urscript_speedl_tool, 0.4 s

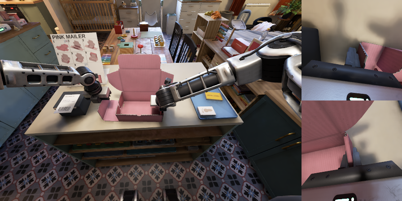R 54 450 376, 1 83 56, 100 0 -1, 9. L -252 464 382, 3 99 13, 100 -3 -2, 0. Base. Camera 478, 0 75 66, 100 0 0

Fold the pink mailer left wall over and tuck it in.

speedl(in_tool([0.000, 0.001, 0.000, 0.00, 0.00, 0.00]), a=5) # right
rq_move(255) # right
speedl(in_tool([0.005, 0.025, -0.035, -0.14, 0.01, 0.00]), a=5) # left
rq_move(255) # left
set_base([0.000, 0.000, 0.000])
